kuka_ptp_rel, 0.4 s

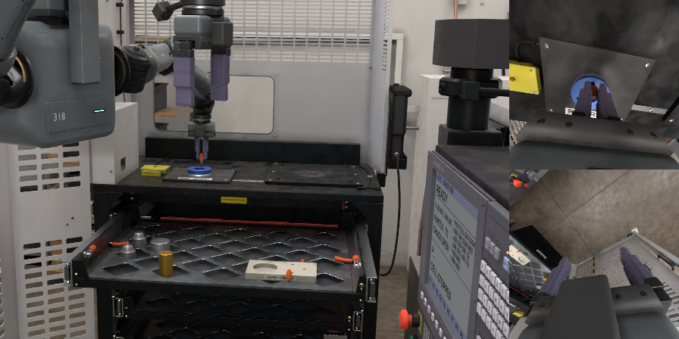R joints 139 13 -147 62 -84 60 117, 579 -276 1628, 0 0 -100, 0 -100 0, 94. L joints 65 111 -129 41 -45 49 -31, -113 871 1283, 0 0 -100, 94 35 0, 15. Torso joints 785. Base. Camera 1120 -1177 1726, -44 88 -20, 89 45 2

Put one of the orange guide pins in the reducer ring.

L: PTP_REL {A1 0.26, A2 -0.09, A3 -0.54, A4 -0.13, A5 0.36, A6 0.15, A7 0.22}
L: GRIP(0.0)
